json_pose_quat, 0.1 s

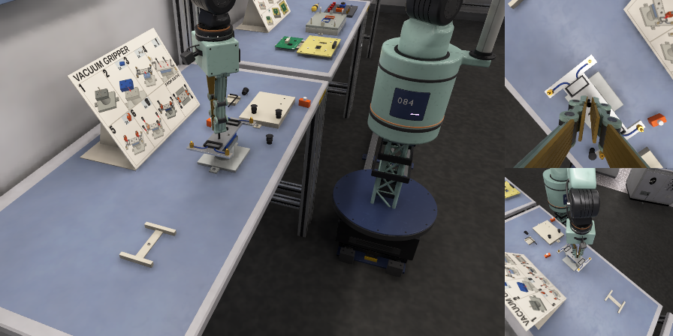R 766 -490 130, 0 -1 -100, -70 -71 0, 7. Base. Camera 1628 -59 682, -75 -29 -59, -36 93 0
{"arm": {"position": [0.766, -0.490, 0.130], "rotation": [0.002, 0.925, -0.381, 0.003], "gripper": 0.007}, "base": [0.000, 0.000, 0.000]}

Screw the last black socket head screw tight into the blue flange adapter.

{"arm": {"position": [0.765, -0.490, 0.118], "gripper": 0.000}}
